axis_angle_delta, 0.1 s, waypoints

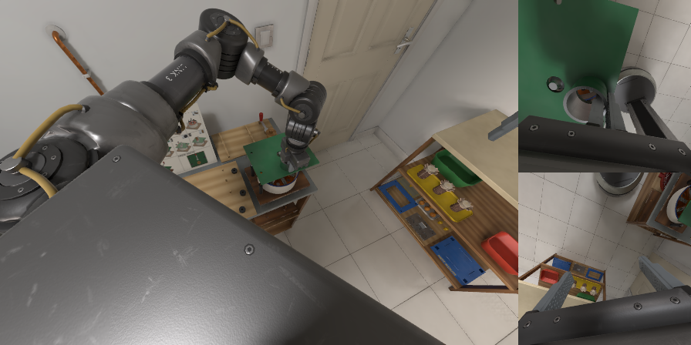R 577 -290 536, 0 0 -100, 0 100 0, 110. L 487 135 226, 0 0 -100, -58 -82 0, 6. Base. Head 32 59. Camera 108 36 815, 43 27 -86, 53 -85 0

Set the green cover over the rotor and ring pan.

right position: -0.1 0.0 0.1
left position: 0.0 0.0 -1.9; rotation: 0.72 -0.59 0.36 0.3; gripper: 0.0
base: 0.0 0.0 0.0
head: -0.1 0.0
